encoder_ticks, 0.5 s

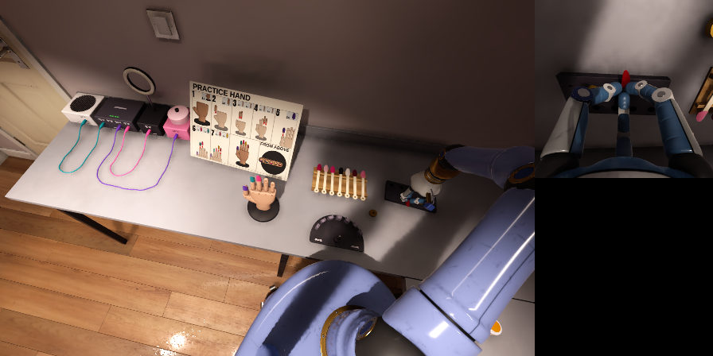R joints 16 62 20 80 -26 43 -64, 602 -38 37, 0 -1 -100, 21 98 -1, 6, tips 0 -12 145, 9 6 146, -8 5 145. Torso joints 596. Base. Head 33 59. Camera -3 188 825, 43 28 -86, 55 -84 0
2233,2749,2270,2963,1749,2533,1317,6,0,-12,145,9,6,146,-8,5,145,596,0,0,2048,2424,2721

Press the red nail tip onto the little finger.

2234,2756,2270,2965,1747,2521,1316,4,0,-12,145,8,5,145,-8,5,145,596,0,0,2048,2423,2721
